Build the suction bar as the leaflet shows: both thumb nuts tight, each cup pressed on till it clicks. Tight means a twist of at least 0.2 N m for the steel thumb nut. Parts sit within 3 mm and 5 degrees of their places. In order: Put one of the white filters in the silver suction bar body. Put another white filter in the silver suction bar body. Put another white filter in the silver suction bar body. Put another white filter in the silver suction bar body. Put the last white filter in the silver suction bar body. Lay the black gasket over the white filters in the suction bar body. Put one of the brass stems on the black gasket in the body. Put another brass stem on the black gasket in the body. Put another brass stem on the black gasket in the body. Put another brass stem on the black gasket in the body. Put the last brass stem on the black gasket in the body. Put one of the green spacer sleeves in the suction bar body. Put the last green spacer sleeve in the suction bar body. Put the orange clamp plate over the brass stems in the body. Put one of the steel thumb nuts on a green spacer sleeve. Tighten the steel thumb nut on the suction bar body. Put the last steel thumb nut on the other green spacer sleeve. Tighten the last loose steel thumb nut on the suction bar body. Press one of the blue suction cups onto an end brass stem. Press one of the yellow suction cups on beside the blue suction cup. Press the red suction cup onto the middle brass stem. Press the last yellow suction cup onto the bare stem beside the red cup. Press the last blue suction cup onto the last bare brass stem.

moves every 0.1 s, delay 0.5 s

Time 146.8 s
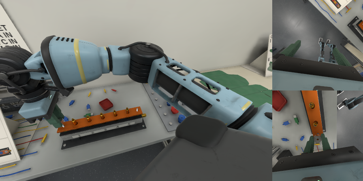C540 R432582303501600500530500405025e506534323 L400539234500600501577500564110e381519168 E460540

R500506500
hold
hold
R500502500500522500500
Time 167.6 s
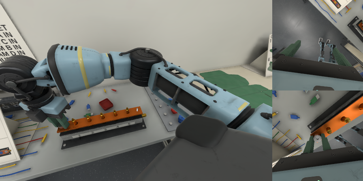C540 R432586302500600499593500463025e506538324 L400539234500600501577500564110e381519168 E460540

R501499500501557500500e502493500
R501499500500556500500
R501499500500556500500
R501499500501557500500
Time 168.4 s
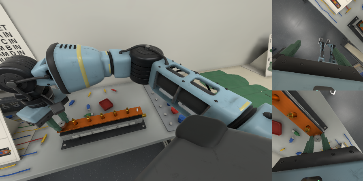C540 R432586303500600500464499407025e507536324 L400539234500600501577500564110e381519168 E460540

R501499500500556500500
R501499500500556500500
R501499500500557500500
R500499500501553500500e499492498
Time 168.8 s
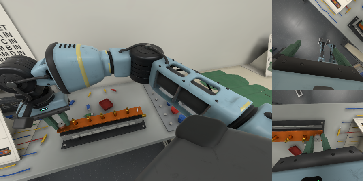C540 R432586303500600500403500475025e507535323 L400539234500600500577500564110e381519168 E460540

R500499500501534500500
hold
R500499500500502500500
hold
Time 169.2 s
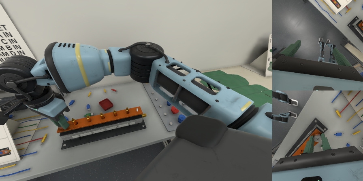C540 R432586303500600500416500555025e507534323 L400539234500600501577500564110e381519168 E460540

R500499500500496500514
R500499500500477500509
R500499500500457500500
R500500500499448500500
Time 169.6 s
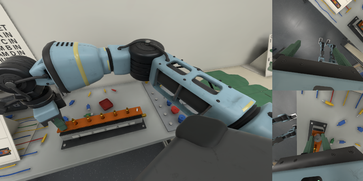C540 R432586303500600500436500577025e507533323 L400539234500600501577500564110e381519168 E460540

R500501500500446500500
R500501500500446500500
R500500499500446500500
R500500500500445500500
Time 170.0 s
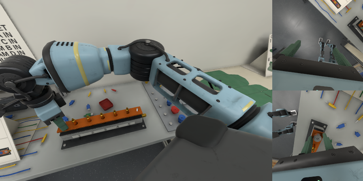C540 R432586303500600500421500561034e507533323 L400539234500600501577500564110e381519168 E460540

R500500500500445500500
R500500500500446499500
R500500500500446499500
R500500500500446500500
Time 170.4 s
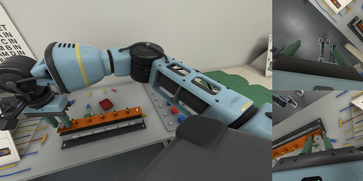C540 R432586303500600500403500476034e507535324 L400539234500600501577500564110e381519168 E460540

R500500500499446500500
R500500500499446500500
R500500500500446500500
R500500500500446500500
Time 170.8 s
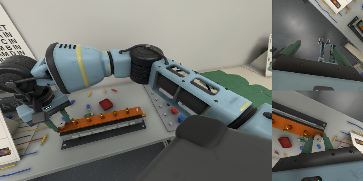C540 R432586303500600500451500413034e506536324 L400539234500600501577500564110e381519168 E460540

R500500500500446500500
R500500500500446500500
R500500500500445500500
R500500500500445500500
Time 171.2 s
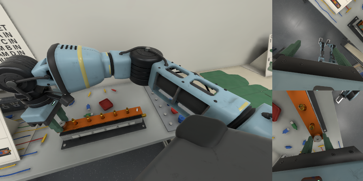C540 R432586303500600499518499402034e506538324 L400539234500600501577500564110e381519168 E460540

R500500500500446499500
R500500500500446499500
R500500500499446500500
R500500500499446500500
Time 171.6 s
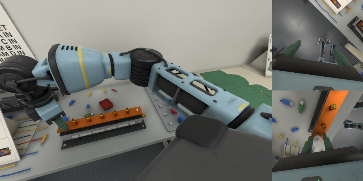C540 R432586303500600500584500445034e506539324 L400539234500600501577500564110e381519168 E460540

R500500500500446500500
R500500500500446500500
R500500500500446500500
R500500500500446500500
